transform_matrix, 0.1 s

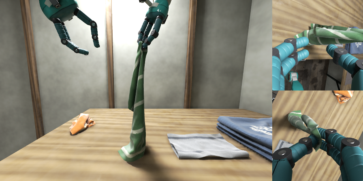R 567 -31 1246, 15 39 -91, 81 48 34, 0, tips 0 -7 146, 12 3 147, -12 6 148. L 516 154 1220, 40 -47 -79, 9 -83 55, 28, tips 0 23 145, 12 -22 147, -12 -22 146. Base. Head 0 6. Camera 201 0 1106, 99 0 -10, 0 -100 0
right matrix: -0.571 0.808 0.147 0.567 0.783 0.482 0.394 -0.031 0.247 0.340 -0.907 1.246; gripper: 0.000; thumb: 0.000 -0.007 0.146; index: 0.012 0.003 0.147; middle: -0.012 0.006 0.148
left matrix: 0.912 0.091 0.400 0.516 0.291 -0.832 -0.473 0.154 0.289 0.547 -0.785 1.220; gripper: 0.028; thumb: 0.000 0.023 0.145; index: 0.012 -0.022 0.147; middle: -0.012 -0.022 0.146
base: 0.000 0.000 0.000
head: -0.002 0.103

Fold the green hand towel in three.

right matrix: -0.612 0.774 0.163 0.565 0.770 0.537 0.345 -0.031 0.179 0.336 -0.925 1.255; thumb: 0.000 0.009 0.139; index: 0.012 -0.009 0.142; middle: -0.012 -0.008 0.142
left matrix: 0.906 -0.049 0.421 0.513 0.195 -0.834 -0.516 0.152 0.377 0.549 -0.746 1.210; thumb: 0.000 0.023 0.146
head: -0.001 0.105
